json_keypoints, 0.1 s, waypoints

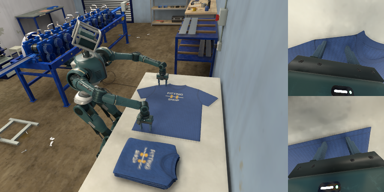R 581 -306 824, -1 0 -100, -100 1 1, 60. L 582 315 820, -1 1 -100, 100 0 -1, 59. Base. Camera 903 -1233 1817, -26 77 -58, 96 27 -7
{"right": {"points": [582.0, -306.8, 943.9, 621.0, -306.8, 823.7, 541.3, -306.1, 824.2]}, "left": {"points": [584.0, 313.4, 940.3, 622.2, 314.7, 819.8, 542.7, 314.8, 820.8]}, "base": [0.0, 0.0, 0.000]}

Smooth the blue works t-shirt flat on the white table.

{"right": {"points": [582.3, -306.9, 937.0, 621.3, -306.6, 816.7, 541.6, -306.5, 817.2]}, "left": {"points": [583.4, 313.8, 932.1, 622.2, 314.9, 811.8, 542.8, 315.0, 812.4]}, "base": [0.3, 0.3, 0.001]}
